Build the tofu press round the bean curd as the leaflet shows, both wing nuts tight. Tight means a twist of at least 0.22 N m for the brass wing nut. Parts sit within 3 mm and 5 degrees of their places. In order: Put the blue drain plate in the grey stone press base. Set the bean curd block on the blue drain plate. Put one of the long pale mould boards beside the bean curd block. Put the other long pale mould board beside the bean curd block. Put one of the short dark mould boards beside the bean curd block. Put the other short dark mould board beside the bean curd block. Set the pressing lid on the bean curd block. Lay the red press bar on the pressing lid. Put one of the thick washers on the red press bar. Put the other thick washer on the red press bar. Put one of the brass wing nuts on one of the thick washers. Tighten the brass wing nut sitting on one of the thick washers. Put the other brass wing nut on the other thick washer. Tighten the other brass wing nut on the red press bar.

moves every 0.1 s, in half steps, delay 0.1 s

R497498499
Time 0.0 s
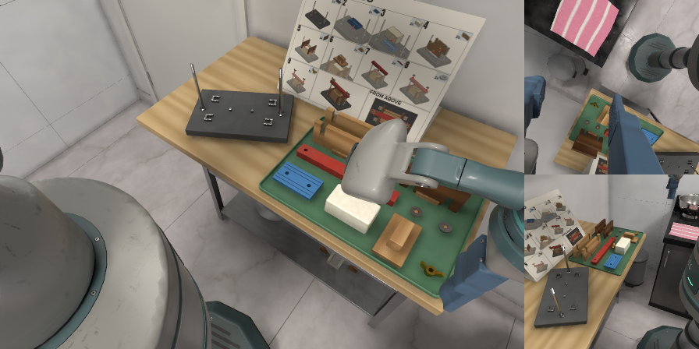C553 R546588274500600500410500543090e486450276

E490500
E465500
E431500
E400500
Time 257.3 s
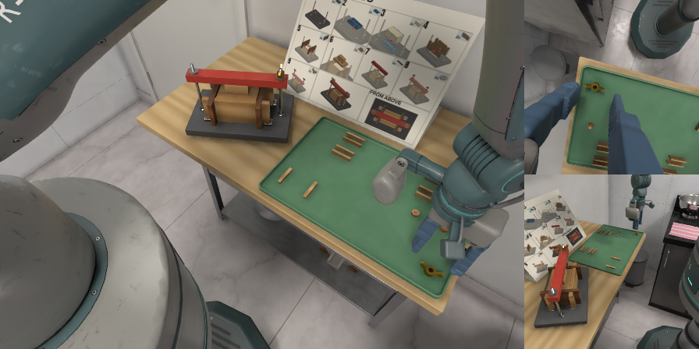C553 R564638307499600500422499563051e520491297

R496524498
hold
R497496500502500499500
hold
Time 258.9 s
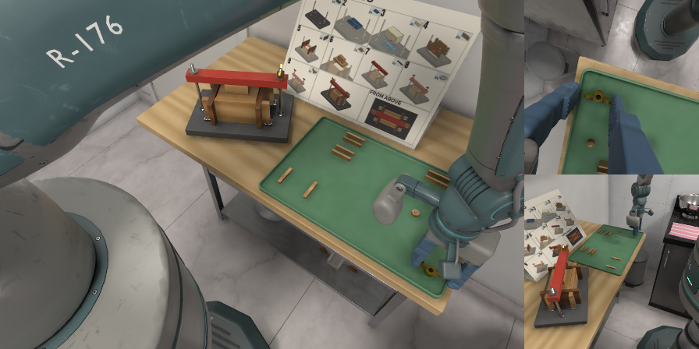C553 R566647307500600500421500562051e523498297

R499504498
R497502500
R497500500
hold
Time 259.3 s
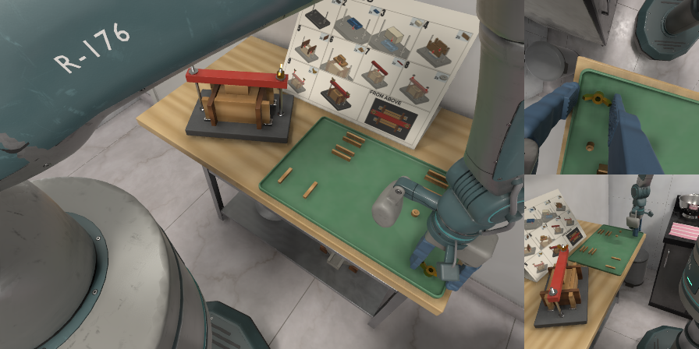C553 R566648307500600500421500562051e524499297

hold
hold
R497496500500500500490
hold
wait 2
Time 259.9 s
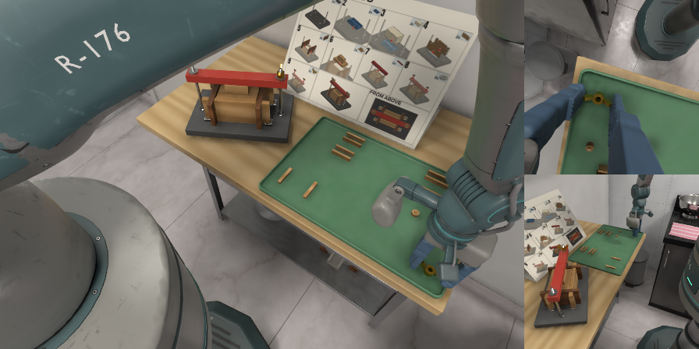C553 R566648307499600500421500562043e524499297

hold
hold
R499498498500500500492
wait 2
R497496500499500498504
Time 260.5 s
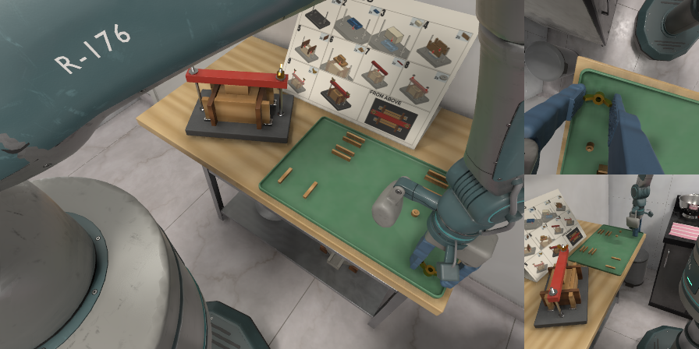C553 R566648307499600500421499562042e524499297

hold
hold
hold
hold
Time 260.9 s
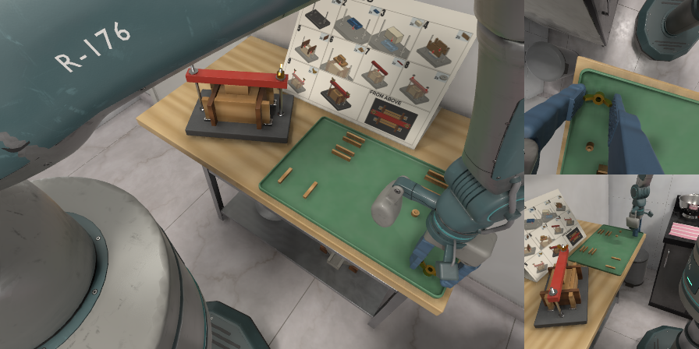C553 R566648307500600499421500562042e523499298

hold
R497482500500492500500
R494466502500482500500
R482452513500474500500
R468450524500468500500
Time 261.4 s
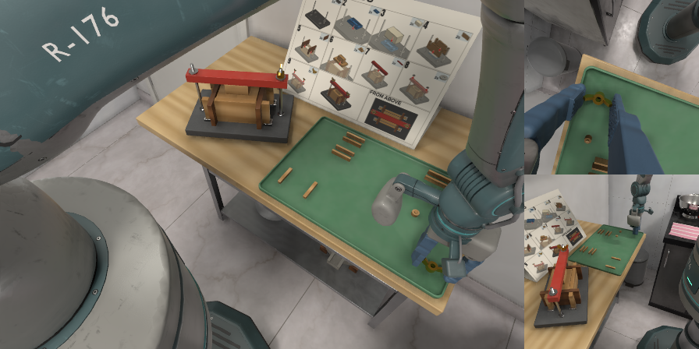C553 R564643308500600500415500552042e521493298

R458454538500464500500
R448462548501464502500
R445466553501464502500
R444464552501464502500
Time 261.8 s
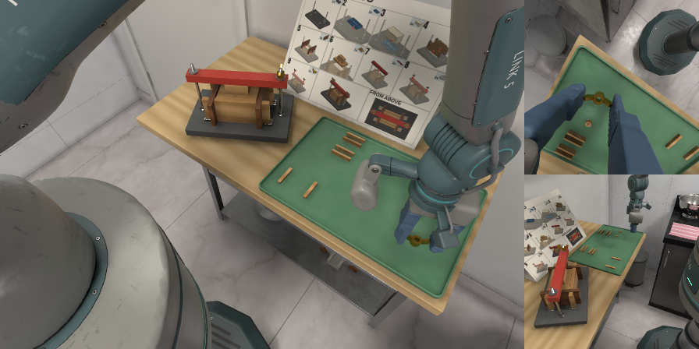C553 R554634318500600500404500527042e514484305

R444464551500462500500
R443466551500462500500
R443466552500464502500
R443466552502464502500
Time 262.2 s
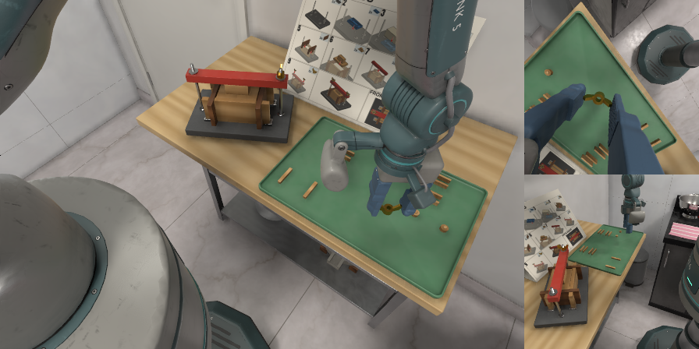C553 R543627329500600499400500500042e506476312

R444466550502464502500
R444466550500464500500
R444464553500464500500
R444466552500464500500
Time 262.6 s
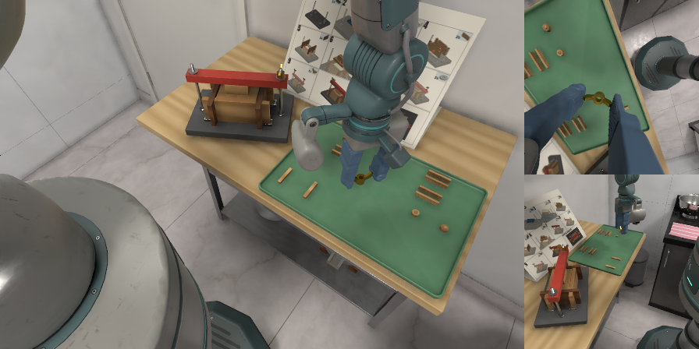C553 R531620340500600499404500472042e496469319

R446466551501464502500
R445464552501464503500
R443464551502464501500
R444466552500464500500
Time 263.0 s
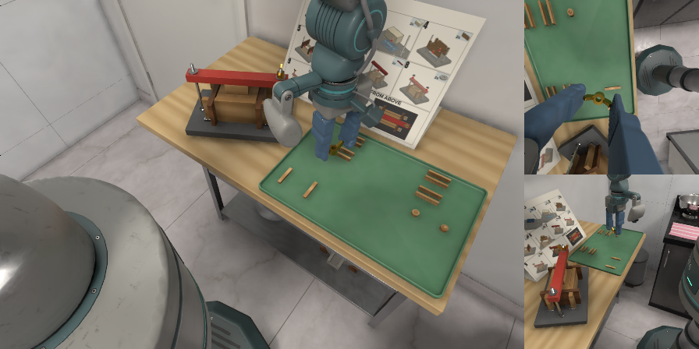C553 R519613352500600500415500447042e486464324

R444470550500464500500
R444472551502464501500
R445474551502464501500
R445476550501462501500
